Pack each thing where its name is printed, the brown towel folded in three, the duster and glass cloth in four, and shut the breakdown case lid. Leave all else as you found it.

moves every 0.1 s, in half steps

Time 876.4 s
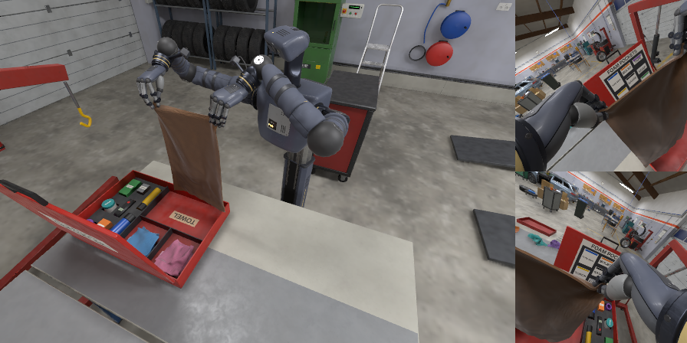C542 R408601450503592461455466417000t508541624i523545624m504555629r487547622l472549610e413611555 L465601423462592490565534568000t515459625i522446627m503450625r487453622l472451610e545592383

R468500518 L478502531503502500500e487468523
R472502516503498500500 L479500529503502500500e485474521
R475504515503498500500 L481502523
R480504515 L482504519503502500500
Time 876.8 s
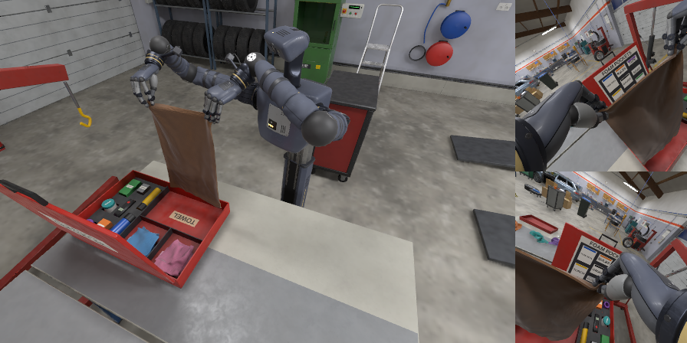C542 R402602454504593462457468416000t508541624i523545624m504555629r487547622l472549610e414613557 L460602429463592492566533567000t515459625i522446627m503450625r487453622l472451610e542587387

R484504513 L485504516
R487504513503500500500 L487504516503500500500
R486506514 L489506514503500500500
R486506514 L489506514e491492508
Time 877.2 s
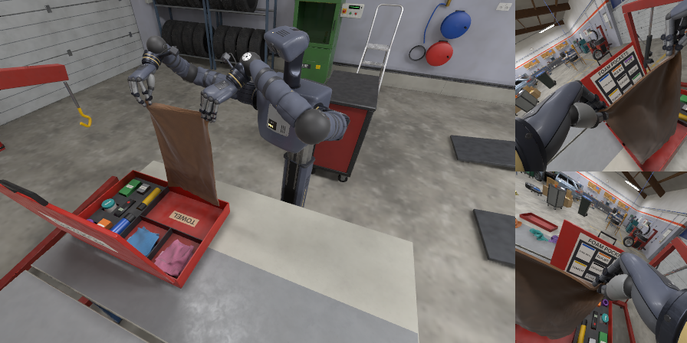C542 R398603457505593464457469415000t508541624i523545624m504555629r487547622l472549610e414614559 L457603432463593494567531568000t515459625i522446627m503450625r487453622l472451610e538587389

R487506513501500498500 L488506511503500500500e497486510
R487506513 L487504513e497484510
R487506513503500500500 L489504514503502500500e496486512
R486504514 L489506514
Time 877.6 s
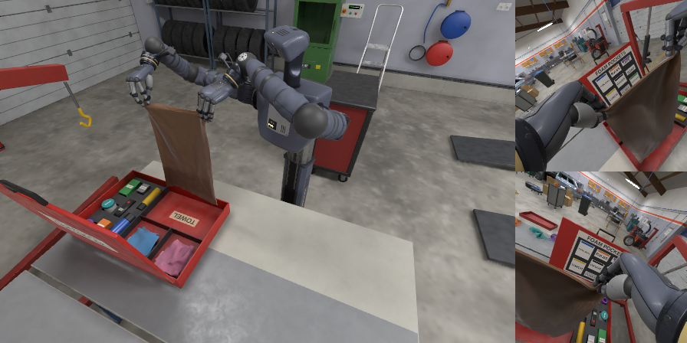C542 R396604460505593465457470415000t508541624i523545624m504555629r487547622l472549610e415614561 L454604435464593495567530568000t515459625i522446627m503450625r487453622l472451610e536584391

R486504514503500500500 L487506513503500500500
R487506513 L487506513503500500500
R488506511501500498500 L488506511
R491508511501500498500 L491506511
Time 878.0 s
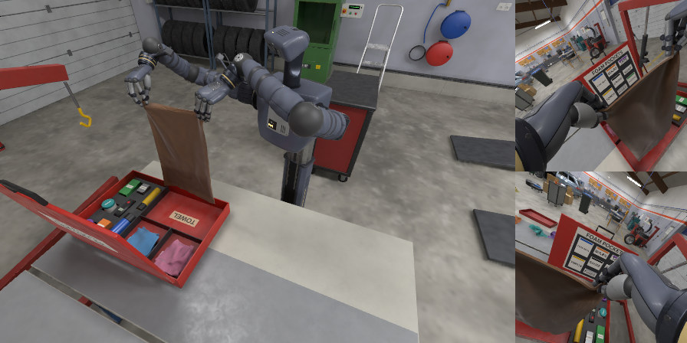C542 R393606463506594466457472414000t508541624i523545624m504555629r487547622l472549610e416615562 L451606438464593497567528568000t515459625i522446627m503450625r487453622l472451610e533584393

R492510509 L492508509503500500500
R498512506 L498512506
R500512503503500500500 L500514503
R502514501 L502514501
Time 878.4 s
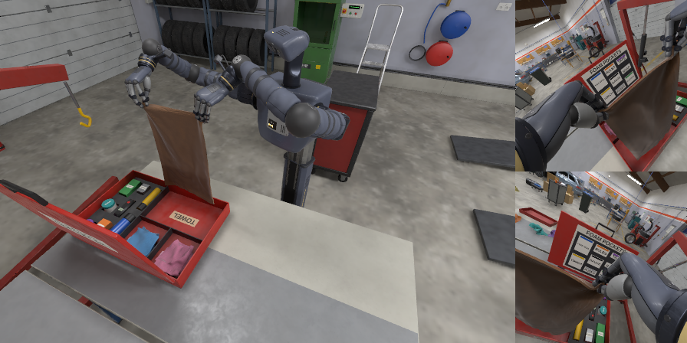C542 R392608464507594467457473414000t508541624i523545624m504555629r487547622l472549610e416616564 L450608440464593498567527569000t515459625i522446627m503450625r487453622l472451610e532585394

R502514501 L503514503501502498500
R502514504 L502514504
R502514504 L502514504
R502516504501500498500 L502516504
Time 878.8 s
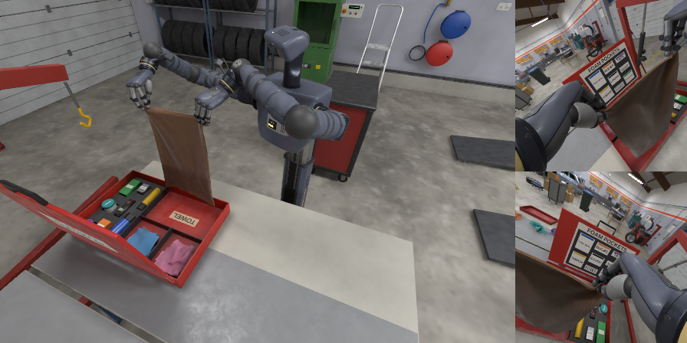C542 R392612465507594467457473414000t508541624i523545624m504554629r487547622l472549610e417617566 L450612441465594499568527568000t515459625i522446627m503450625r487453622l472451610e531586393

R502516504 L503516503501500498500
R502516501 L502516501
R502516501 L503516500
R502516501 L502516501
